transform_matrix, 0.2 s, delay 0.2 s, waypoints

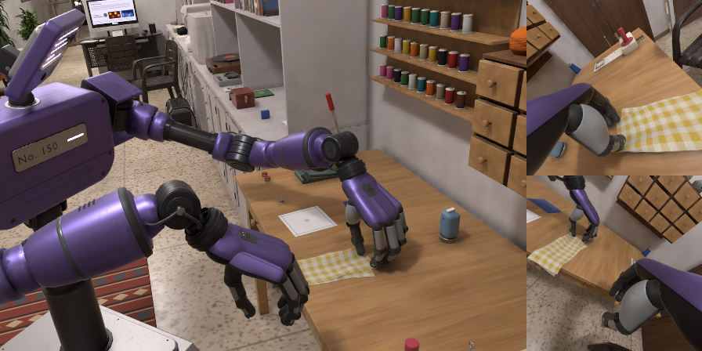R 957 -111 147, 0 0 -100, 82 57 0, 50, tips 26 44 217, 37 120 219, 7 120 219, -22 121 213, -48 125 191. L 1048 336 28, -1 4 -100, -89 46 3, 38, tips 26 -50 218, 36 -114 219, 7 -116 219, -22 -116 213, -48 -119 191. Camera 1422 -812 860, -48 77 -42, 86 50 -9
right matrix: -0.575 0.818 0.003 0.957 0.818 0.575 0.002 -0.111 0.000 0.004 -1.000 0.147; gripper: 0.050; thumb: 0.026 0.044 0.217; index: 0.037 0.120 0.219; middle: 0.007 0.120 0.219; ring: -0.022 0.121 0.213; little: -0.048 0.125 0.191
left matrix: -0.459 -0.888 -0.014 1.048 -0.888 0.458 0.037 0.336 -0.027 0.030 -0.999 0.028; gripper: 0.038; thumb: 0.026 -0.050 0.218; index: 0.036 -0.114 0.219; middle: 0.007 -0.116 0.219; ring: -0.022 -0.116 0.213; little: -0.048 -0.119 0.191

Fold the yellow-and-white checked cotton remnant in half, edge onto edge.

right matrix: -0.572 0.820 0.006 0.957 0.820 0.572 0.000 -0.111 -0.003 0.005 -1.000 0.148; ring: -0.021 0.121 0.212; little: -0.048 0.124 0.191
left matrix: -0.457 -0.889 -0.007 1.048 -0.889 0.457 0.039 0.337 -0.032 0.024 -0.999 0.026; gripper: 0.034; thumb: 0.026 -0.053 0.217; index: 0.036 -0.113 0.219; middle: 0.007 -0.114 0.219; ring: -0.022 -0.110 0.213; little: -0.048 -0.113 0.191
